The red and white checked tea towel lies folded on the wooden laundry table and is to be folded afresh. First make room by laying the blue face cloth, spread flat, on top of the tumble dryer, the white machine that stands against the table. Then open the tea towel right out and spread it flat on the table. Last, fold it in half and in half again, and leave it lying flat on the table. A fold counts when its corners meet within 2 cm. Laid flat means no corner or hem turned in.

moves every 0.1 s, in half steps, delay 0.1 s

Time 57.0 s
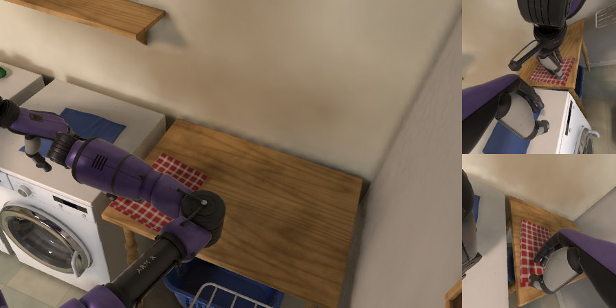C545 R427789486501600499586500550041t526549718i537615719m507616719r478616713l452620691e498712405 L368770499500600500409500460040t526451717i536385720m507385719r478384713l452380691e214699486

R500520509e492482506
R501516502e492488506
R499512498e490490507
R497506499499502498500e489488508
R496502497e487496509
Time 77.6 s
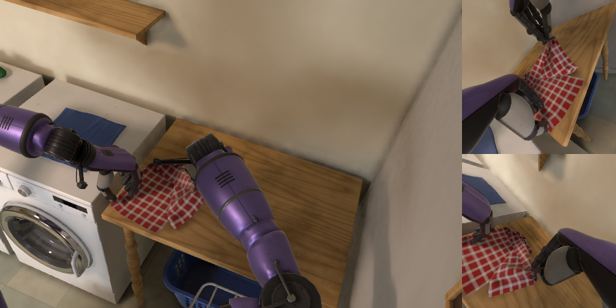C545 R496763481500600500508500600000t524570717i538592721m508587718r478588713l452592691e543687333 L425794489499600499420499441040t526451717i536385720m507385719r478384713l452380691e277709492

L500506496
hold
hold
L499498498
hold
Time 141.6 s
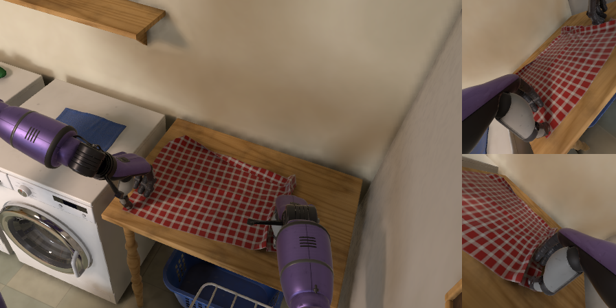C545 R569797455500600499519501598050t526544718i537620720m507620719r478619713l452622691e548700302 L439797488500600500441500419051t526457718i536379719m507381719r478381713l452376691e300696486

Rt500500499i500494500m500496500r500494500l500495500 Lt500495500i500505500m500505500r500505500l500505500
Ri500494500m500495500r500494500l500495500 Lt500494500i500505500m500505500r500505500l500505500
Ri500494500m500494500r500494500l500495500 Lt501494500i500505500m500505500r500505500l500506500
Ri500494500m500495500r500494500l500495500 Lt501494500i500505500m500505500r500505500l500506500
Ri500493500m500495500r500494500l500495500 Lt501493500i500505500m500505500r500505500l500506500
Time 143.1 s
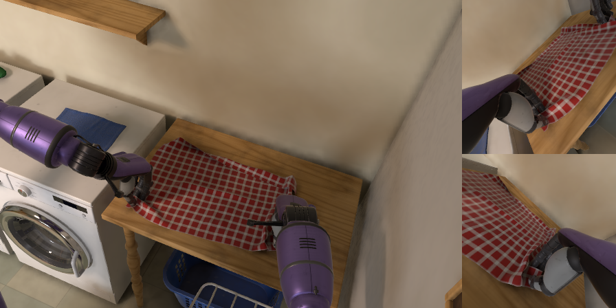C545 R569797456500600501520499598025t526545717i537595721m507596720r478589713l452598691e548700301 L439797488500600499441499419005t526436718i536401720m507407720r478407713l452404691e300696486

Rm500495500l500495500 Li500506500
Rt500504501m500499500 Lt500499500i500506500m500503500l500502500
Rt501513499i499494498m500499499 Li500504500m500501500
Rt502523496i499490496m500496498 Lt501488496i500505497m500504498
Rt503528493i499487495m500492497 Lt502478493i499510496m501506497
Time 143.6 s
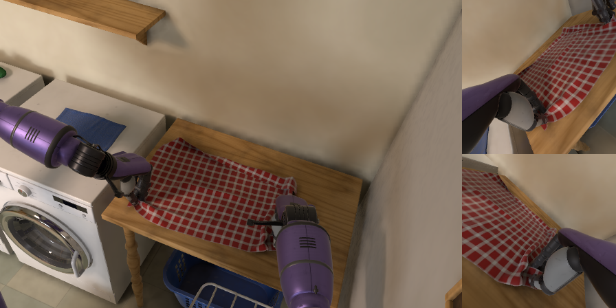C545 R569798455500600500519500598013t526549718i537586719m507590719r478588713l452591691e548700302 L439797488500600500441500419000t526433719i536408720m507411720r478411713l452408691e300696486

Rt502521494m500493498 Lt503471490i499514494m501508496
Rm500495499
Rt502519495
hold
R499500498t502520494 L499504498
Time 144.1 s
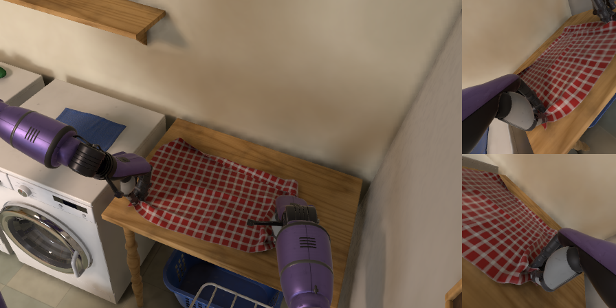C545 R569798455500600499519500598000t527560716i537584719m507583717r478588713l452591691e548700302 L439797488500600500441500419000t527430718i537407720m507411720r478411713l452408691e300696486

R502472504e500488534 L502476504e504496498
R503440510e499480537 L503442510e501476497
R502414512e497476538 L504416512e498468496
R501414511e500488538 L503416510e501474497
R505422513e498480547 L506422511e504476498
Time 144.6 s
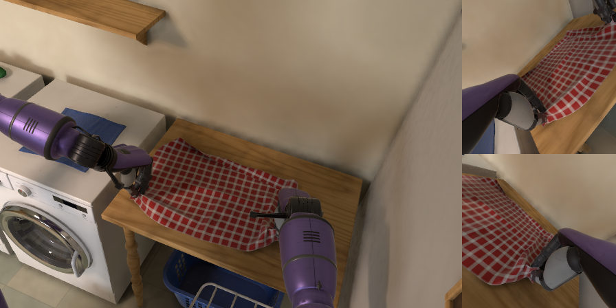C545 R570790457500600500519500598000t527562716i537585719m507583718r478588713l452591691e547697302 L439790490500600500441500419000t527430718i537407720m507411720r478411713l452408691e299689485

R505432513e497474549 L506430511e501478497
R501452506 L501452506
R497480499 L497482499
Ri498489495
hold
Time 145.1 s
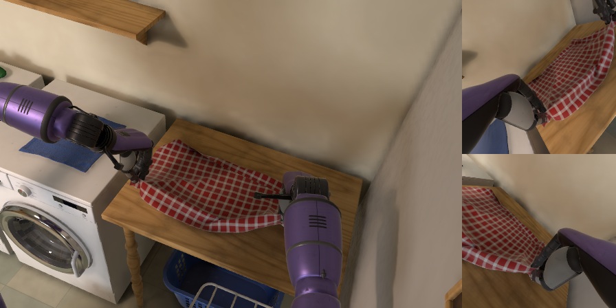C545 R571772460500600500519500598000t527562716i537585719m507583717r478588713l452591691e547693304 L440772492500600500441499419000t527430718i537407720m507411720r478411713l452408691e299682484

hold
hold
hold
hold
hold
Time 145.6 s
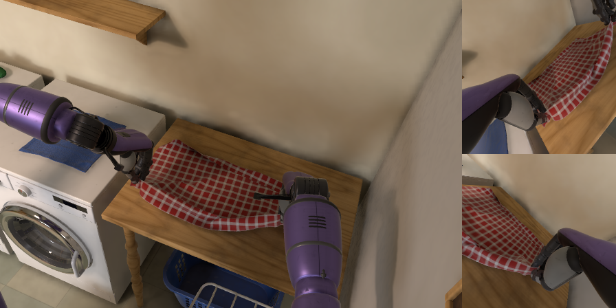C545 R571773460500600500519500598000t526563716i536587719m507583718r478588713l452591691e547693304 L440773492500600500441500419000t527430718i537407720m507411720r478411713l452408691e299682484

hold
hold
hold
hold
L499498498
hold
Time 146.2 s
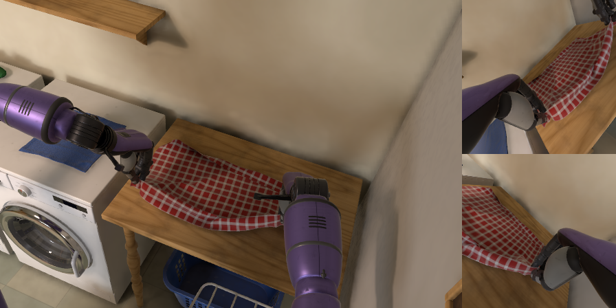C545 R571773460500600500519500598000t526563716i536587719m507583718r478588713l452591691e547693304 L440773493500600500441500419000t527430718i537407720m507411720r478411713l452408691e299682484

hold
R503492501502500499500 L502492504502500499500
R507482505504500500500 L505482513504498498500
R515464510506500499500 L509466529506498494500
R520450516510500497500 L515452544508498494500
R526440523512500498500 L518442556510498493500e507494496
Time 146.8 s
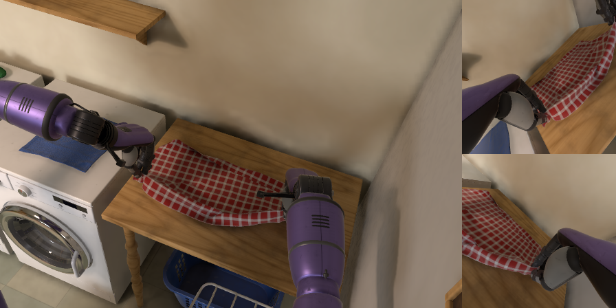C545 R573770462501600503519497598000t526563716i536587719m507583718r478588713l452591691e547693304 L442769496502600503442503419000t527430718i537407720m507411720r478411713l452408691e299681484

R528438523514500497500 L521438561511498492500e511490494
R531436524516500496500 L522436563515496490500
R529434525516500496500 L522434563514496488500
R528436528516502496500e497486538 L521434561514496488500
R529436530516502496500 L520436564514496488500
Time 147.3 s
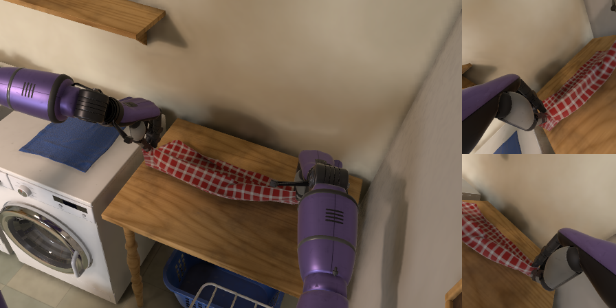C545 R582751471503598517518483597000t526563716i536587719m507583718r478588713l452591691e547692305 L449751516509599514445516418000t527430718i537407720m507411720r478411713l452408691e299675483

R530436531516500496500 L521436561517498489500e513502495
R529434537518500495500 L519434562518498488500e513500495
R526436545520502494500 L519434562518498486500e512502496
R525434555520502496500 L518434563518498486500
R525436559520502496500 L519436562519500485500
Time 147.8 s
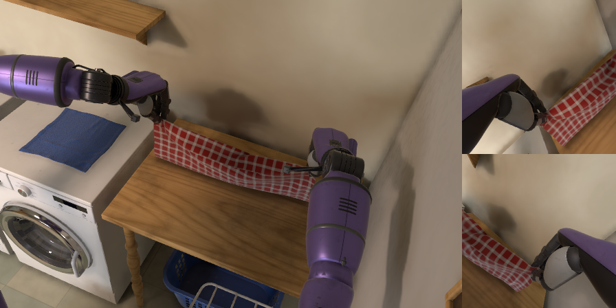C545 R591733484506595532517468593000t526563716i536587719m507583718r478588713l452591691e547689311 L456733535517595526448531421000t527430718i537407720m507411720r478411713l452408691e301671481

R525438559521502493500 L519436562519500485500
R526438557523504492500 L519436560519500485500e519512497
R524434558523504492500e489498574 L520434559519500485500e522512495
R525434559524502494500e488500579 L519436560521500484500e528516497
R526438561524502494500 L519438562521498484500
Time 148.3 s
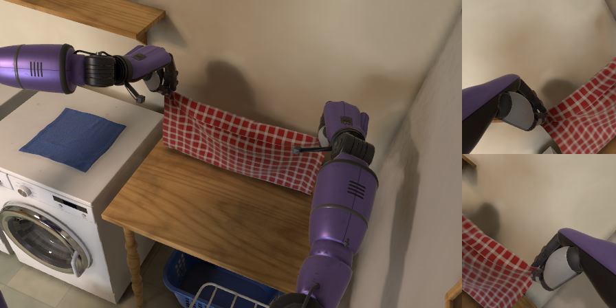C545 R598715502508587548516451586000t526563716i536587719m507583718r478588713l452591691e545687323 L463715554526588540451548427000t527430718i537407720m507411720r478411713l452408691e303669479

R527444563523504492500 L520442567521498484500
R526448566523504492500 L522446567521500484500
R527448567524504494500 L523450569521500484500
R525450568526504493500 L523450569523500483500
R526454566526504493500 L522454567523500483500e556566491
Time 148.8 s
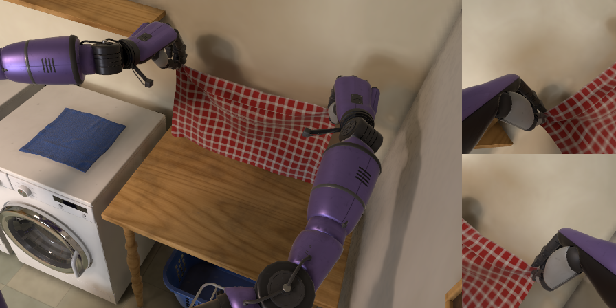C545 R606699522511576564514435575000t526563716i536587719m507584718r478588713l452591691e541690342 L470699575535577553457564436000t527430718i537407720m507411720r478411713l452408691e309671477

R523458560524504494500 L519458562523498483500e564562484
R515470546520504494500 L513470550519498485500e560550481
R507482530513506495500 L510476531516498487500
R502488512510506497500 L502484512
L500492500
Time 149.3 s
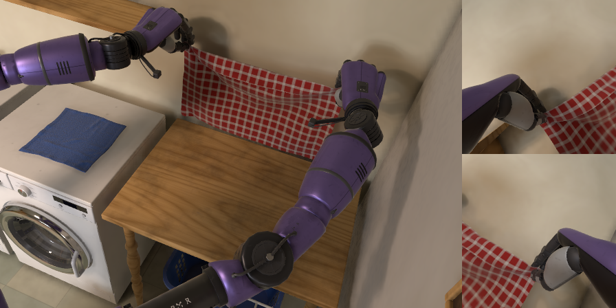C545 R612690537513566574512425565000t526563716i536587719m507584718r478588713l452591691e533694363 L475690589541567562463575445000t527430718i537407720m507411720r478411713l452408691e318677474

hold
hold
hold
hold
hold
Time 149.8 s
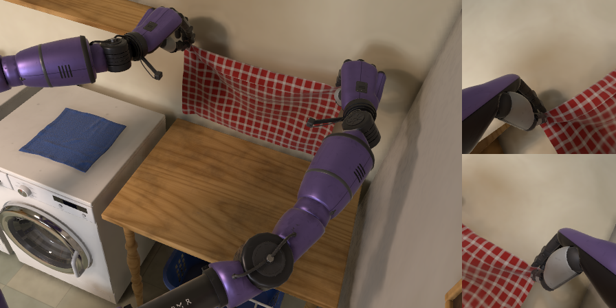C545 R613690537514564575512424563000t526563716i536587719m507584718r478588713l452591691e533695363 L475690590541565564465576446000t527430718i537407720m507411720r478411713l452408691e318678475

R493492490
hold
hold
hold
hold
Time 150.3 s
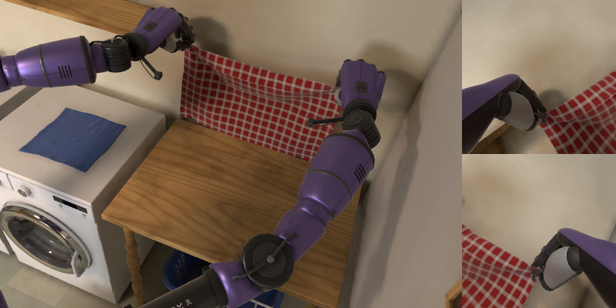C545 R612690537514564575512423563000t526563716i536587719m507584718r478588713l452591691e533695363 L475690590542564564465576446000t527430718i537407720m507411720r478411713l452408691e318678475

hold
hold
hold
hold
hold
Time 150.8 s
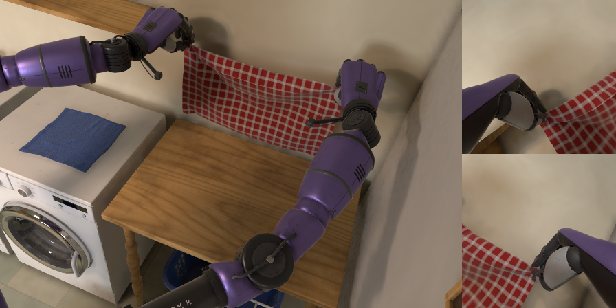C545 R612690537514564575512423563000t526563716i536587719m507584718r478588713l452591691e533695363 L475690590542565564465576446000t527430718i537407720m507411720r478411713l452408691e318678475

hold
hold
hold
hold
hold
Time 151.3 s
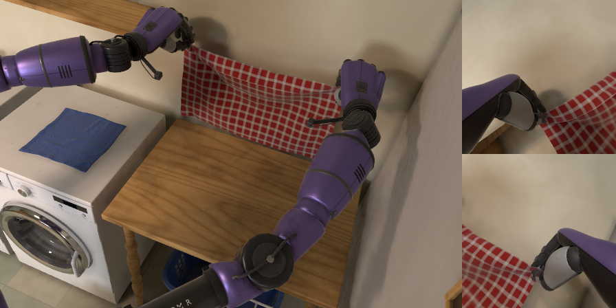C545 R612690537514564575512423563000t526563716i536587719m507584718r478588713l452591691e533695363 L475690590542565564465576446000t527430718i537407720m507411720r478411713l452408691e318678475

hold
hold
hold
hold
hold
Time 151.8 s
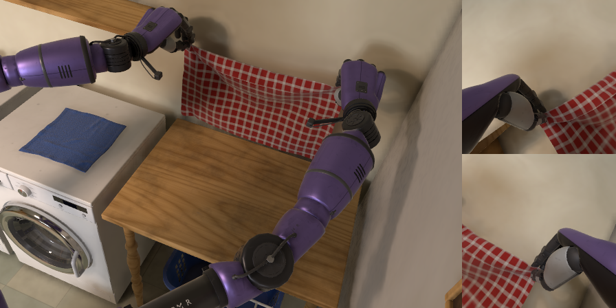C545 R612690537514564575512423563000t526563716i536587719m507584718r478588713l452591691e533695363 L475690590542565564465576446000t527430718i537407720m507411720r478411713l452408691e318678475

hold
hold
hold
hold
R494502489 L496506493
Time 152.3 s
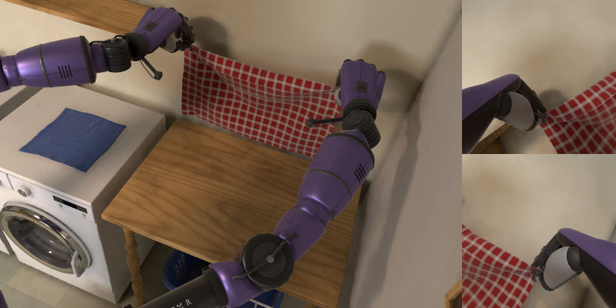C545 R612690537514564575512423563000t526563716i536587719m507584718r478588713l452591691e533695363 L475690590542565564465576446000t527430718i537407720m507411720r478411713l452408691e318678475

R493514488 L495518491
R494530485497500499500e483512527 L494536489498500501500
R494544480e492520523 L492550486
R493546474498500501500e497528511 L491558480496502502500
R490546469495500503500e497526506 L489552474495502503500e506558506
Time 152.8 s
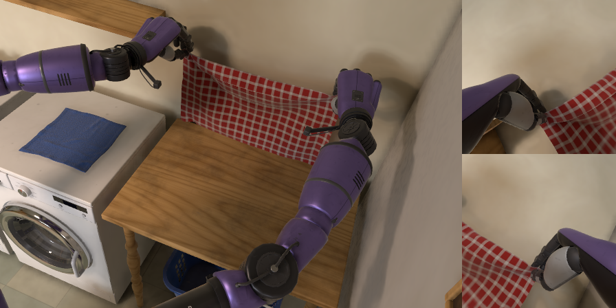C545 R612699535515566574512424564000t526563716i536587719m507584718r478588713l452591691e536698358 L474699587541565564465576445000t527430718i537407720m507411720r478411713l452408691e315682477

R486548457492500502500e503518494 L482556462490500507500e501556511
R483544450489498501500e508506480 L480554454489500508500e495532507
R478538437486498503500e508500473 L476546442487500509500e487518509
R474532430484498504500e509492470 L476542433485502510500e490510507
R474534430482498505500e507488474 L473542433486502512500e494506506
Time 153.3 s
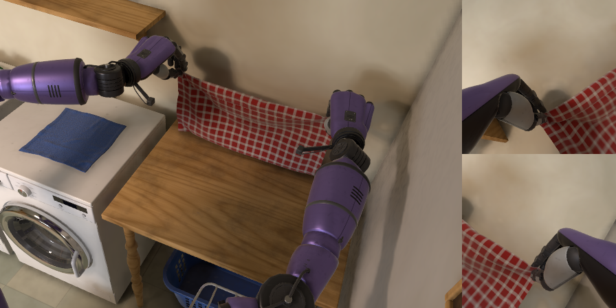C545 R607714522514572568514430570000t526563716i536587719m507584718r478588713l452591691e543700339 L469713575538571559462570440000t527430718i537407720m507411720r478411713l452408691e307689482

R475538432481496503500e504488478 L472546435484500513500e493506504
R478542433480496504500e503494485 L475548436482500514500e498504501
R476542433480498506500e502496487 L474548434481502515500e501506502
R476542433479498507500e500496491 L476546433481502515500e504506500
R474544434478496505500e500498496 L476548433481500515500e508506498
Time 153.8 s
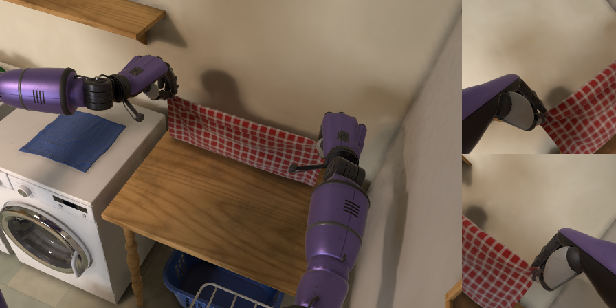C545 R600728503512581557517441579000t526563716i536587719m507584718r478588713l452591691e546695320 L461727556533581549456559432000t527430718i537407720m507411720r478411713l452408691e299689486

R474548434476496506500e499498498 L474550434481500515500e506508499
R476550433476498506500e500498500 L474552434481500515500e509514500
R474548434478498505500 L475552436481500515500e512514498
R474548434478498505500 L477552435479502516500e512516498
R474550434476498506500 L477550435481502515500e512514498
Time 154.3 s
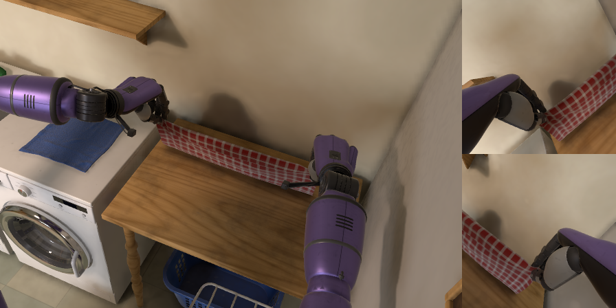C545 R593743485509590542518457589000t526563716i536587719m507583718r478588713l452591691e547694307 L454743538524590536451543424000t527430718i537407720m507411720r478411713l452408691e296690487

R475550436476498506500 L477550435481500515500e514518497
R476552438476498506500 L476552438481500515500e519522497
R477552440474498507500 L479554439479500516500e520522496
R478552441474498507500 L481552442479500516500e522524495
R478550446473498505500 L482550444479502516500e522524495
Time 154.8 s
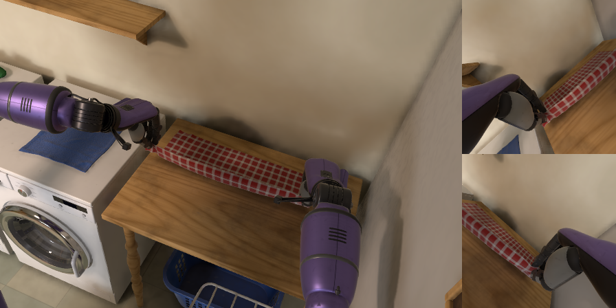C545 R587758467505597524519476595000t526563716i536587719m507583718r478588713l452591691e547695298 L448758520514597520448524418000t527430718i537407720m507411720r478411713l452408691e295692487

R479550448473498505500 L480550445479502516500e524522494
R479550448472498508500 L481550447479500516500
R479552448474498507500 L481550447479500516500
R479552448473498505500 L481552447480500513500
R482550453475500504500 L482548453482500512500
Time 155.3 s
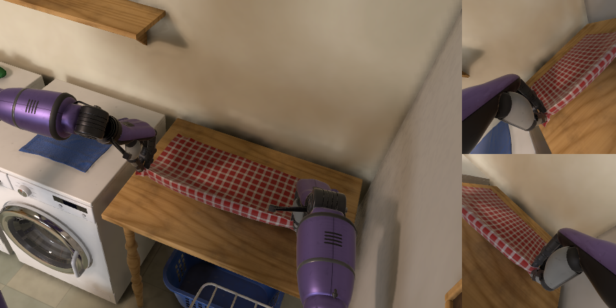C545 R581773452501600502519498598000t526563716i536587719m507583718r478588713l452591691e547696296 L442773505501600501446501416000t527429718i537407720m507411720r478411713l452408691e298697486

R483542459480500504500 L485546458485502510500e524530494
R486538465484498504500 L487542464489502508500
R490536469488498502500 L488536468490500507500
R489534472489500501500e501494536 L489532472492500506500
R488534473490500503500 L490534473492500506500
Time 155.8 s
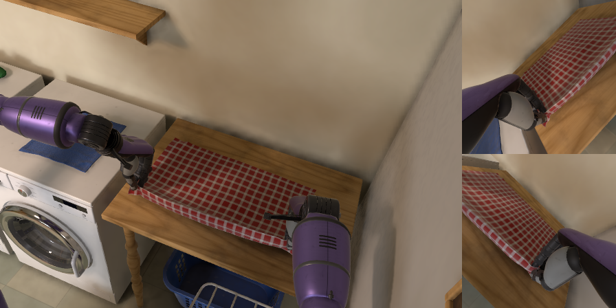C545 R577786441498599487519513597000t526563716i536587719m507583718r478588713l452591691e547697297 L437786494493599489446487417000t527429718i537407720m507411720r478411713l452408691e300703486

R490532473492500502500 L491534475494500506500
R491532475492500502500 L491530478493500504500
R492524481494500501500 L491522482495500503500
R496512488496500500500 L493512488
R498502492 L496504493
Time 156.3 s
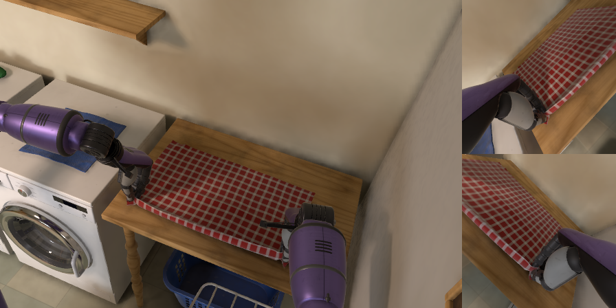C545 R574794435496598481519520596000t526563716i536587719m507583718r478588713l452591691e547698296 L435794488489598483447480418000t527429718i537407720m507411720r478411713l452408691e302708486

hold
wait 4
R499498498
hold
R501500497
hold
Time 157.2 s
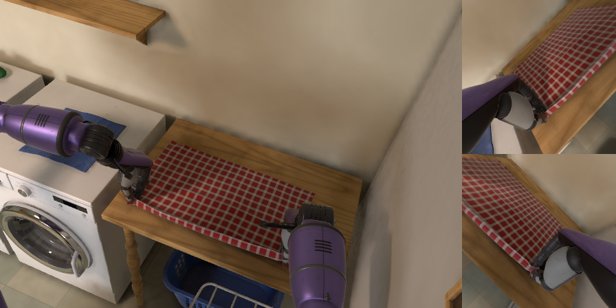C545 R574794435496598480519520596000t526563716i536587719m507583718r478588713l452591691e547698297 L435794488489598483446480418000t527429718i537407720m507411720r478411713l452408691e302709486

hold
hold
R501494502 L501494502
R501490506 L503492505
R504484512 L505486513
R507482517 L505482518
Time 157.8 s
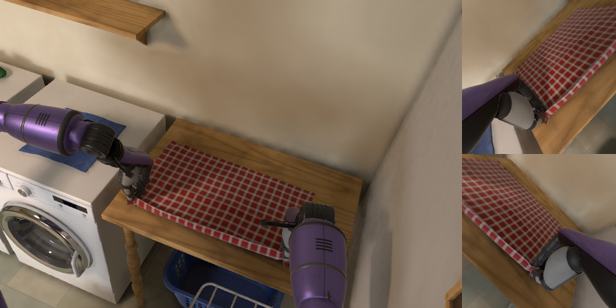C545 R575794436496598480519520596000t526563716i536587719m507583718r478588713l452591691e547698297 L436794489489598483446480418000t527429718i537407720m507411720r478411713l452408691e302708485

R508484523 L507484521e513498495
R508492523 L508494523
R508502523502500499500e499492557 L508504523502500499500
R509510522504500498500 L509510520505500497500
R509512520505500497500 L508512519
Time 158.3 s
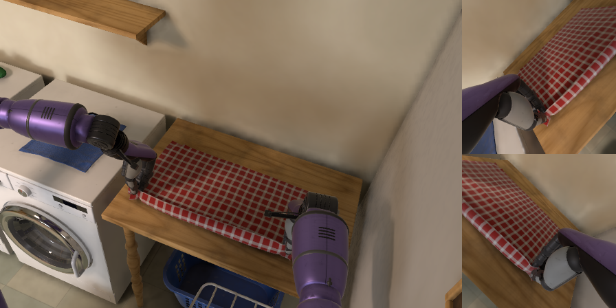C545 R577792443496598480519521596000t526563716i536587719m507583718r478588713l452591691e547696305 L438792496489598483446479418000t527429718i537407720m507411720r478411713l452408691e304706485

R506512515505500497500 L506514515504500495500
R506510511 L504510512
R503504505504500498500 L501506506
R501500502 L501500502
L499500498
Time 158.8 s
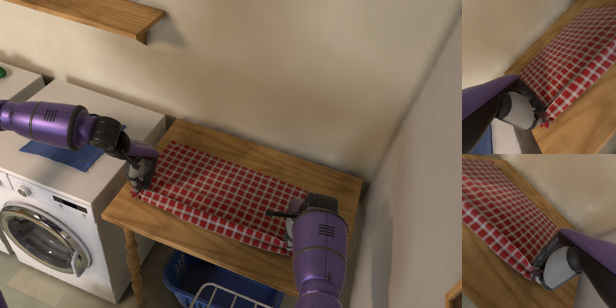C545 R579795447496598482519518597000t526563716i536587719m507583718r478588713l452591691e547697309 L440795500490598485446482418000t527429718i537407720m507411720r478411713l452408691e304709485

hold
hold
hold
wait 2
Rt502516495i499489496m500499499r500502500l500502500 Lt502476491i499512495m500507496r500499500l500499500
Rt501505498i500504500m500511501r499511500l499511501 Lt501492496i499500498m500495499r500489501l499489501
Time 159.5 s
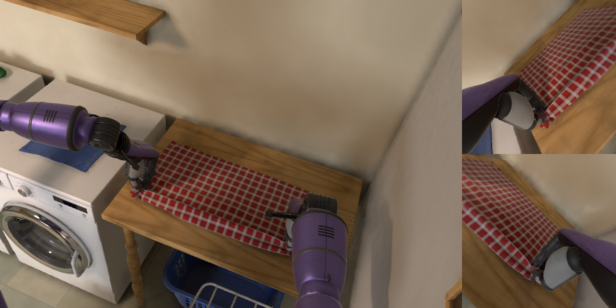C545 R579795447497598483519518597000t526563716i536587719m507583718r478588713l452591691e547697308 L440795500491598485446483418000t527429718i537407720m507411720r478411713l452408691e304709485

Rt500490501i500518502m500525503r500518500l497521501 Lt500514499i499488499m500481500r500474502l499484500
Rt500483502i500529501m500531503r500525501l500523500 Lt500524501i499480500m501473502r501480500l500480500
Rt500482503i500522501m500519500r501516499l501513499 Lt500526502i500483500m500480500r501490498l498481500
Rt500491501i501514499m500510499r500511499l502510499 Lt500513501i500487501m500490499r500492498l501487500
Ri500504499 Li500495500l501493499
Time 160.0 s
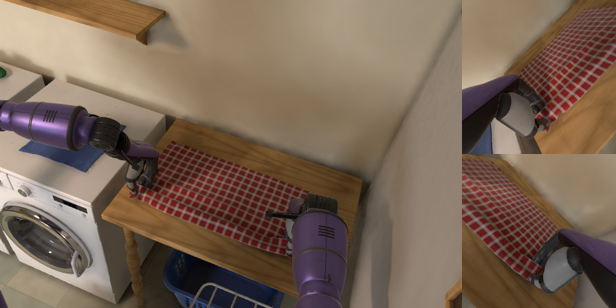C545 R579795447497598483519517597039t526549717i536613720m507614720r478614713l451616691e547697308 L440795500491598485446483418037t527450718i536388719m507385720r479389713l451385692e304709485

Ri500502499
Ll500499500
hold
R498494496 L498494496
R498484496 L498486496
R501472497 L497472499
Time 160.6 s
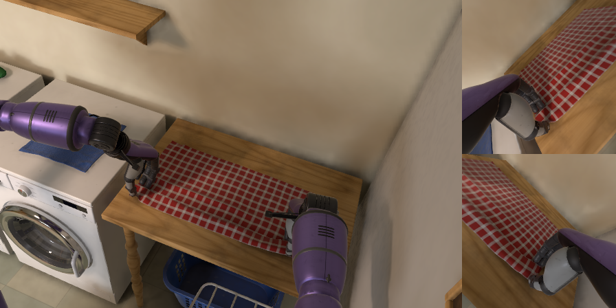C545 R579795447497598483519518597045t527546717i536617719m507618719r478618712l452622691e547697308 L440795500491598485446483418045t527454718i536383719m507382719r478381712l452378691e304709485

R501456497 L496456500
R503446501502500499500 L496446502502500499500e510482497
R505442509506502499500 L502444508505502497500e504480498
R508444519510506497500e497486529 L509446520509504495500e499484498
R509452534516508496500e498488526 L515454533513508491500
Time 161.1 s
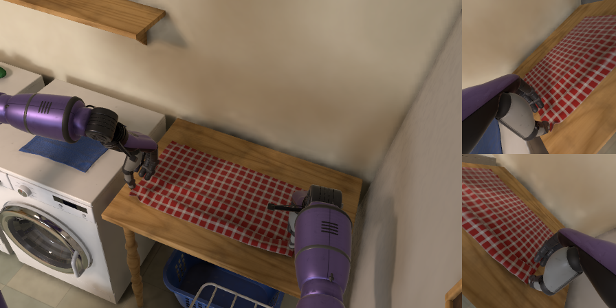C545 R580784448497599486520515597045t527546717i537617719m507618719r478618712l452622691e547695306 L440784501492599488445485418045t527454718i536383719m507382719r478381712l452378691e302703485

R510458544522510495500 L520458542518510486500
R508464545522510495500 L520462542519508485500
R507470539521510493500 L517470536518508486500
R506478528518508495500 L513480525512506489500
R501486515512504496500 L508490514507502492500
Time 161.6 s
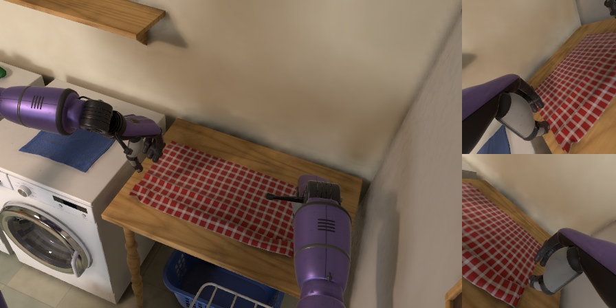C545 R583774459501600502528498596045t527546717i537617719m507618719r478618712l452622691e547694304 L445773512501600502439502421045t527454718i536383719m507382719r478381712l452378691e299699487

R500494504 L503496505
hold
hold
L498498496
R495498496t500493500i500507500m500507500r500508500l500507500 L498498492t499506500i500493500m500494500r500494500l500493500
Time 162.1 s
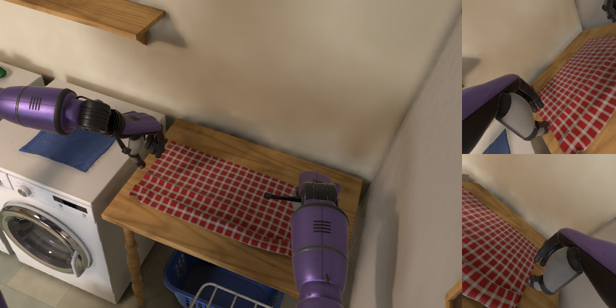C545 R584772463503600508531491595045t527546717i537617719m507618719r478618712l452622691e547694303 L447771516506600506437508423045t527454718i536383719m507382719r478381712l452378691e297699487

R489502488496500502500i500508500l500508500 L500502482496496502500t499507500i500492500m500493500r500493500
R478506475490498503500m500506500 L500508466492492506500t500506500l500494500e530506489
R465512460485496506500 L500512445489488508500e542508485
R455516449480496506500 L500516432485482510500e551510480
R448518444479496507500 L499518421482480512500e564512475
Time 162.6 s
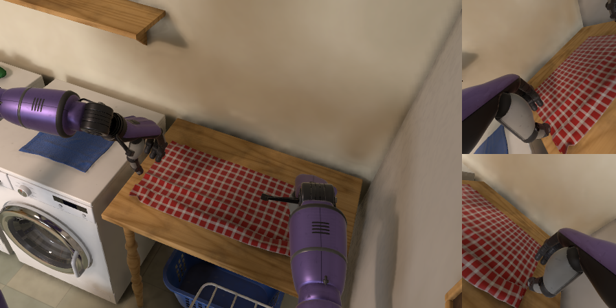C545 R579774458501600502530498595060t526539717i537625719m507625719r478626713l452629691e547695301 L447773509503600501442502419059t526461718i536375719m507375719r478374712l452371691e301699486

R444522441475496509500 L500520419481480515500e565518472
R445524439473496510500 L500522419479482516500e562520472
R449524443475496509500 L500524423481484515500e556522473
R459526452479496507500 L498526436485486510500e547524477
R468532461483496507500 L496532450489490508500
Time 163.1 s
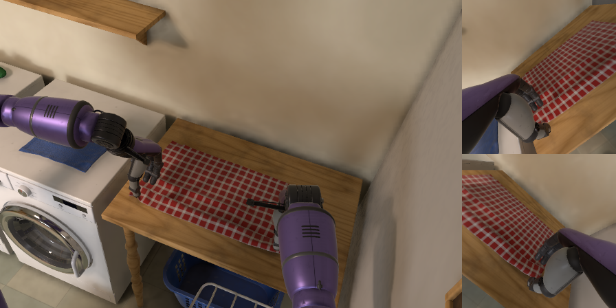C545 R566779443496599485527516595060t526539717i537625719m507625719r478626713l452629691e547694298 L446779488494598483458482411060t526461718i536375719m507375719r478374712l452370691e313701480

R481538474488498504500 L497536468494496506500
R491538482 L496536480
R494526489 L498524488
R496510493499500503500 L498512492
R497502495
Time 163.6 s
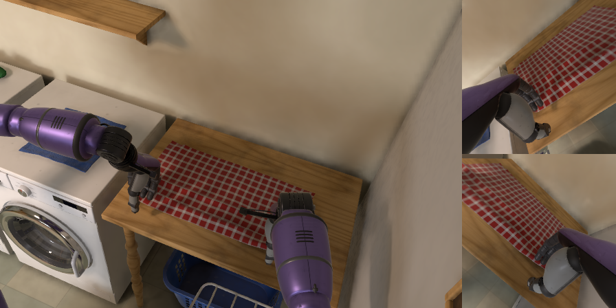C545 R560789434494597475525525593060t526539717i537625719m507625719r478626713l452630691e547696297 L445789478491597476465475410060t526461718i536375719m507375719r478374712l452370691e317706479

L498500496
hold
hold
R499508498 L497510499
R499522498 L499522498
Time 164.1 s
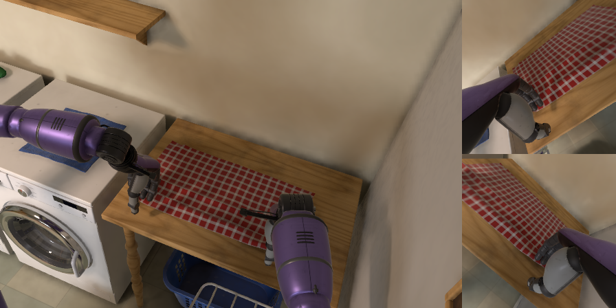C545 R560790434493597475525526593060t526539717i537625719m507625719r478626713l452629691e547696297 L445790478491597476465475410060t526461718i536375719m507375719r478374712l452370691e317706479

R499528498 L499528498
R500524500 L500524500
R499512498e500492538 L499512498
Re502492533 Le507508496
hold
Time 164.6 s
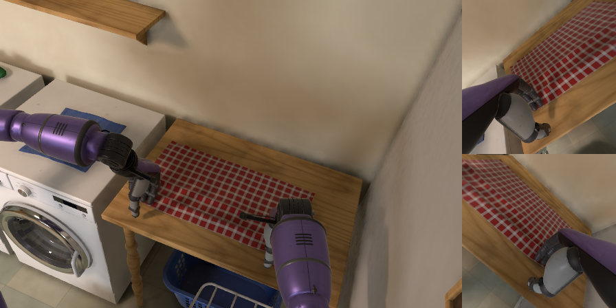C545 R560795434493597475525526593059t526539717i536624719m507625719r478626713l452630691e547697298 L445795478491597476465475410059t526461718i536376719m507375719r478374712l452370691e317710478

R500504496
Ri501502501 Li501498501
Ri501503501
R495502487 L495502487i501497501
R491504475 L490502476
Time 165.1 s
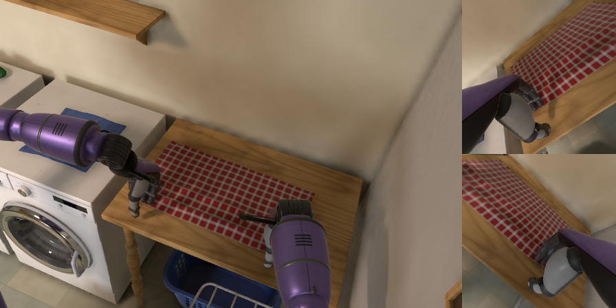C545 R560795434494597476525525593059t526539717i537623719m507625719r478626713l452630691e547697298 L445795478491597477465475410059t526461718i537377719m507375719r478374712l452370691e317709479

R489504467i500503501 L488504468i500497501
R488504465 L488504468
R489506467 L486504469
R489506467 L487506471
R493506474 L490506478
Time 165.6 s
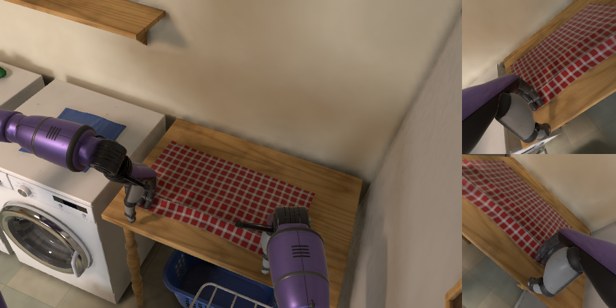C545 R558795429494597477526524594061t526539717i537626720m507625719r478626713l452630691e547699290 L443795472492597478465476409061t526461718i537374720m507375719r478374712l452370691e315710480

R497506486i500499500 Li499500500
hold
hold
hold
Ri500501500 Li501500500
